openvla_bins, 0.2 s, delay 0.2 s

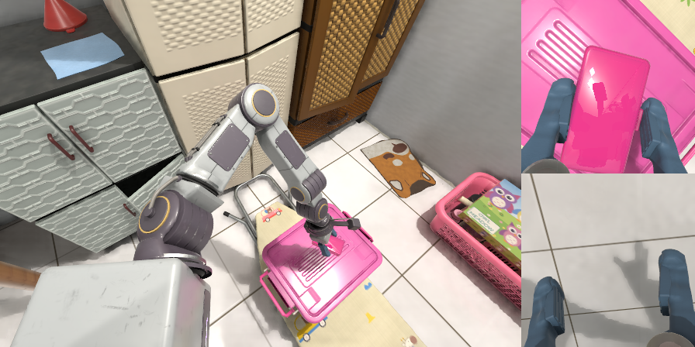R 82 679 309, 8 56 83, 70 56 -45, 72. L 199 201 678, 41 67 62, -45 74 -50, 48. Base. Head 86 56. Camera 1061, 0 -56 -83

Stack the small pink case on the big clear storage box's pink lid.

128 128 128 128 128 128 255 128 128 128 128 128 128 106 126 132 128 128 128
